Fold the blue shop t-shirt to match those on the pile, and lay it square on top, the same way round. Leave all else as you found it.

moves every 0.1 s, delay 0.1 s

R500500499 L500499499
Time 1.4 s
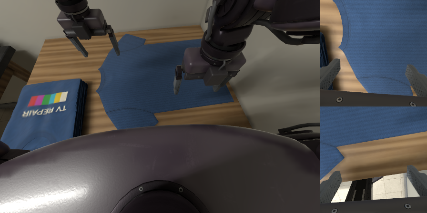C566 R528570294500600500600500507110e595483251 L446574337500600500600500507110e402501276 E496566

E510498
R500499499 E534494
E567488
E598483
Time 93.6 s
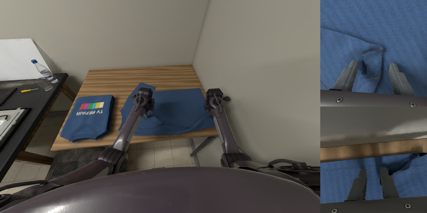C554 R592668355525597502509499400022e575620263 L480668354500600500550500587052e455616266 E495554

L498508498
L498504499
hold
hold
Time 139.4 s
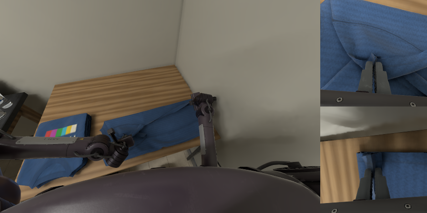C554 R559657372498583556523554419005e550625252 L449655306482576562592491538003e382570267 E495554

hold
hold
hold
L500500500
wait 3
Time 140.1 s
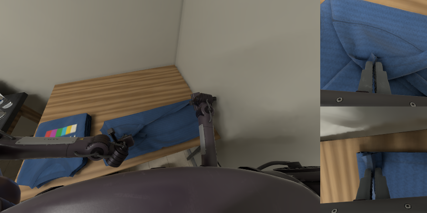C554 R559657372498583555523554419005e550625252 L449655306482577562592491538003e382570267 E495554

R501499497501500500500 L500500499
R502500495502500500500 L501501498
R503500493502500500500 L501501497
R504500493502500500500 L500501496
R503500493 L500501497
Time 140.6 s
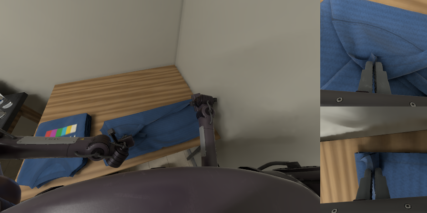C554 R560657370498582557523556420005e550625250 L449656306482576562592491538003e382570267 E495554

R502500494502500501500 L501501497
hold
hold
hold
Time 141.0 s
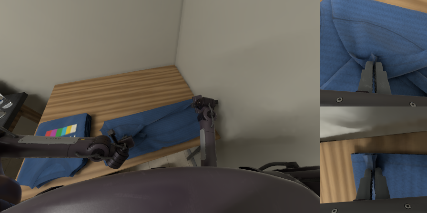C554 R561658368498581559523558422005e548625247 L450656305482576562592491538003e383570268 E495554

hold
hold
R502499496
R502499493
R503499491
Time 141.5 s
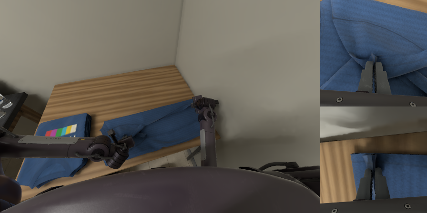C554 R561658367498581559523558422005e547625247 L450656305482576562592491538003e383570268 E495554

R504499491499500500500
R503500492 L500500499
R502500493
R502500495
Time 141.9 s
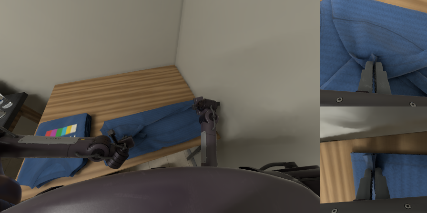C554 R562658364498581558523557421005e547625244 L450656305482576562592491538003e383570269 E495554

hold
hold
hold
R500499499499500499531 L500500499499500500537
R500498499498500499500
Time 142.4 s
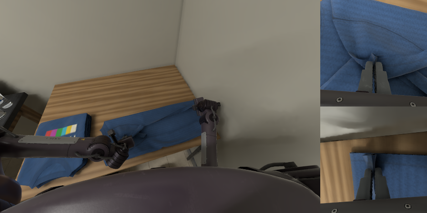C554 R563658364498581558523557421005e546625243 L450656305482576562592491538003e383570269 E495554

R501498498498500499500 L500500497499500500500
R501498498498500499500
R501498498497500500500 L501499497499500499500
R501497498496500499500 L502498497498500499500
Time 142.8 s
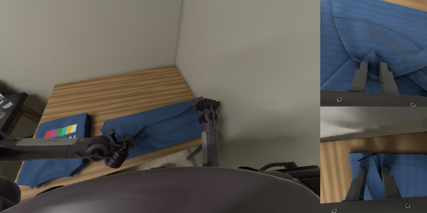C554 R563657363499583555524554419033e549625244 L450656305482578561592491538026e382571266 E495554

R501498496494500498500 L504498495496500499500
R502498493493500498500 L503498492495500499500
R502498492493500498500 L501497490495500499500
R502498491494500499500 L503496491496500498500
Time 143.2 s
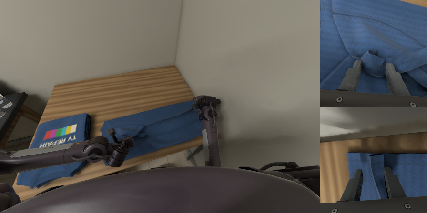C554 R563657362501588548525546415036e553625246 L451656303484581556592492538040e379579254 E495554

R503499491494500499500 L504497491496500498500e510530463
R502498493494500498500 L511495494496502498500e518539460
R502497494494500498500 L510494495496501498500e525540454
R502496494494500499500 L500494494495499499500e530537447
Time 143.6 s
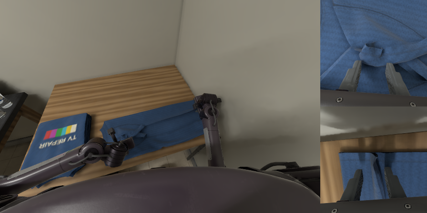C554 R564656359503592540526538411036e558625248 L453654300487585550592492537040e383593237 E495554

R501494494494500499500 L501491495495499499500e547540441
R500491495495500498500 L499490494494499499500e568542437
R500489496495500498500 L494489493493498499500e583536442
R501488496494500499500 L495488493493498499500
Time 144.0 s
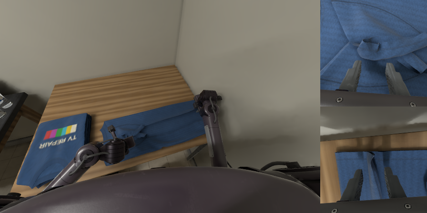C554 R564654357505594533527530408036e562625251 L454651298489589544592492538040e404610211 E495554

R501488497495500499500 L499487496494499500500
R499489497496500499500 L501487499495500500500
R499492498 L500491499497500499500
L500495499
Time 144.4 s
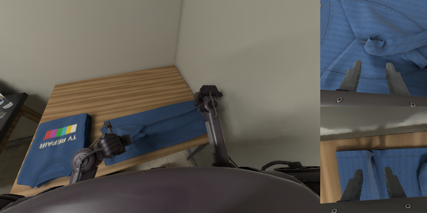C554 R564649355507597525527522406036e564624256 L452646296490594533592496540040e436618198 E495554

hold
hold
hold
R500496499e500496502 L500497500e500498502
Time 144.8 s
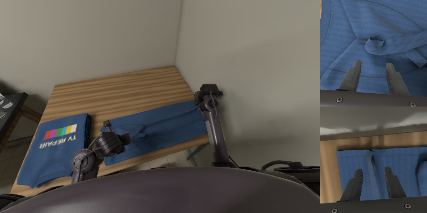C554 R564648355508597524527521406036e564624256 L452645295490594532591495540040e440618198 E495554

R500489499e500489502 L500489499e501491502
R500480499e500482503 L500481499e502483501
R500475499e500479503 L500476499e505480501
R500474499e500479503 L500475499e507480502
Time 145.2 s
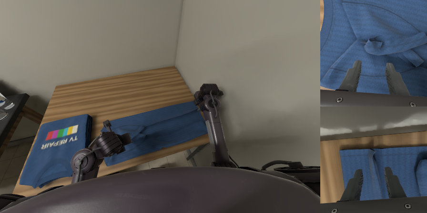C554 R564647355508597524527521406036e564624256 L452644295490594533591495540040e440618198 E495554

R500477499e500479503 L500477499e504481502
R500483500e500480501 L500482499e497481502
R499491499e499484500 L500490499e491484501
R499497499e499493500 Le493493501
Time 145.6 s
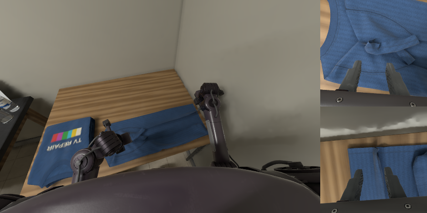C554 R564647355508597524527521406036e564624257 L452644295490594533591495540040e441618198 E495554

Re500499501 L499500499
hold
hold
R500499497500500500505 L499499507501501501503
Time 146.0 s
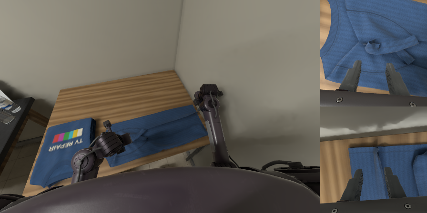C554 R564648355508597524527521406036e564624256 L452645295490594533591495540040e440618198 E495554

R498499496 L498499515501503502500
R497499496500499500500 L498499519501504502500
R498499496 L498499520501504502500
R498499495 L499499521502504502497
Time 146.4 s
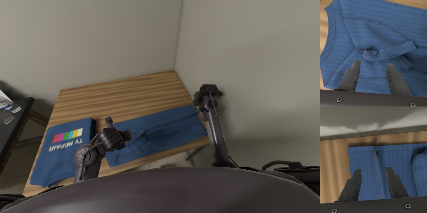C554 R563648355508597524527521406040e564624256 L452645300490594534593497538043e440620203 E495554

R497499494500499499500 L499499523502504502500e500508525
R496499494501499499500 L499499524502504503497e500507527
R496499494501499500500 L500499525502505503500e497506527
R496499494500499500503 L500499526502506503500
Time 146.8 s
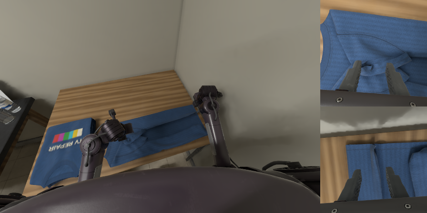C554 R562648352508597525529522407041e565624253 L451645312488592537595500531040e440624214 E495554

R495499493500499500500 L501499527502506503500
R495499493501499500500 L502498527503506503500
R494500492501499500500 L503498526503506503503
R494499492501499500497 L504499525502506504500
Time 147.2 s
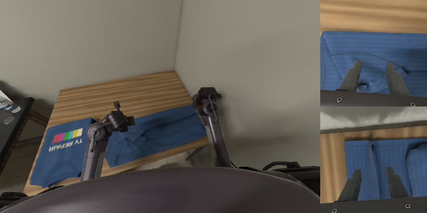C554 R560648350507596526530522407044e565625250 L452644324487590541597503522040e437625225 E495554

R494499492500499500500 L506499524502507504497
R494500491500498500497 L507499523502509503500
R493500491 L509499522500511502497
R492501490500498500500 L511500522499513502500
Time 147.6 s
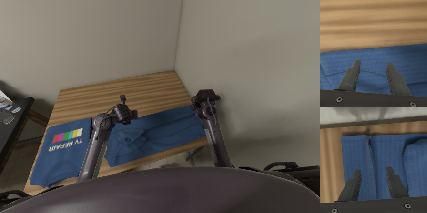C554 R558648346507596526532523408041e566625247 L454644335487589545599509511043e432624236 E495554

R492501490 L513501522498514502500
R492501491500498499500 L514501522498515502500
R492502490500498499500 L515501522498514501500
R491503489500498500503 L516502521498514502500
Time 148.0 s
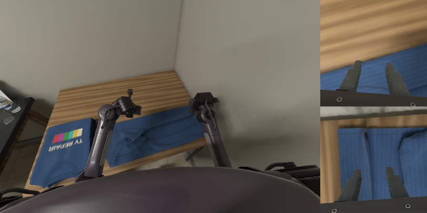C554 R554649343507596526535523409041e567625244 L460645345494590544599512490040e437624246 E495554

R490503489500498500500 L517502520498515502503
R490503489500498499497 L518502517498514502500
R490503490500498499500 L519503515498514502500
R489503489500498500497 L520503512498514501500
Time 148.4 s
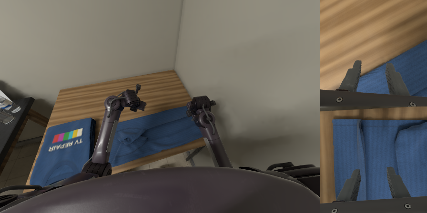C554 R550650338507596527538522410044e569625240 L467646354500591541594514468040e440621257 E495554

R489503488500498500500 L521503509498514501497e506490522
R489502487 L521503506498514501500e506490520
R488502487500498499500 L521503505497513500500
R488502487500498499500 L521503504497513500500
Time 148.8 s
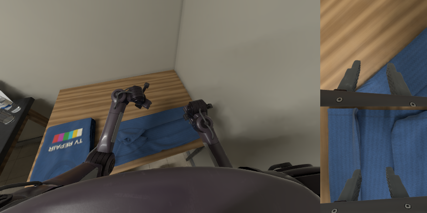C554 R545651333507596527540522411041e572624237 L476648359507593537584514448040e443617265 E495554

R488502487500498499503 L521503503497512500500
R487503486 L521505502497512500500
R487503486500498499500 L520505502498511500500
R487502487 L519504502498511499503
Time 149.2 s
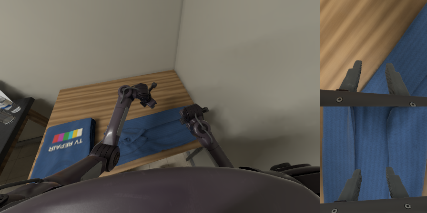C554 R540653328508596527543521412041e577623235 L486650361513594530573512433040e447614271 E495554

R488502487500498499503 L519504501497510499500
R488502487500498499497 L518504500498509500500
R488501488 L518504499498509500500
R489501488500499500497 L516504499498509499503
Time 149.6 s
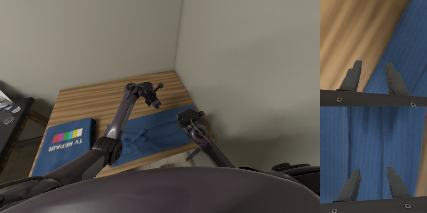C554 R535654322509596527546521414044e582621236 L495653362518595525562509422040e450610276 E495554

R490501489 L515504499499508499497
R490502490500499500500 L514503498499507500500
R491501491 L512502498498506500497
R495500494500499499500 L507501498
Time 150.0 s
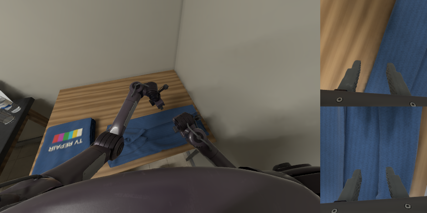C554 R530655318508596528547521414041e585620237 L502655362521596520552506415043e452607280 E495554

hold
R499500499500500500503
hold
R499499499500500500497
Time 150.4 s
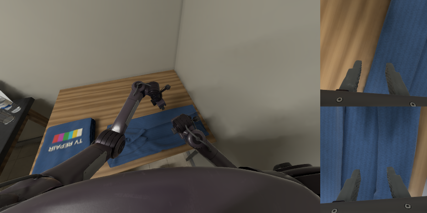C554 R529655317509596528548520415044e586619238 L504656362521596518549505413040e453606281 E495554

L499499499500500500503
R499499499500500500497
R499499499500500500497
hold
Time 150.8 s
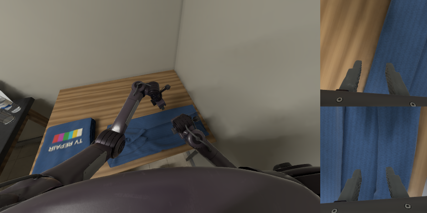C554 R529655317509596527548520415041e586620238 L504656362521596518549505413040e453606281 E495554

L499499498501500500497
hold
L499499499500500500497
R499500499500500500503 L499499499500500500497
